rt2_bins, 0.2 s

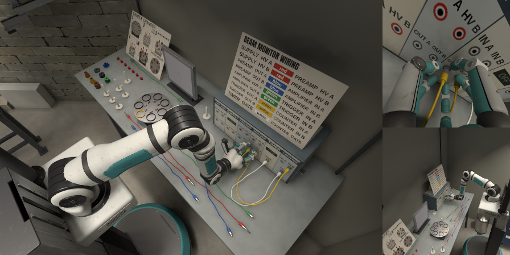R 694 -175 77, 95 -4 -29, -9 -98 -16, 38, tips 0 -26 146, 25 -8 147, 15 21 146, -19 23 147, -26 -8 147. Base. Camera 186 -435 1064, 34 46 -82, 74 -67 -7

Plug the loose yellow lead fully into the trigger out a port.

0 127 128 126 129 127 128 192 128 128 128 128 128 128 128 128 128 128 128 128 128 128 128 128 128 128
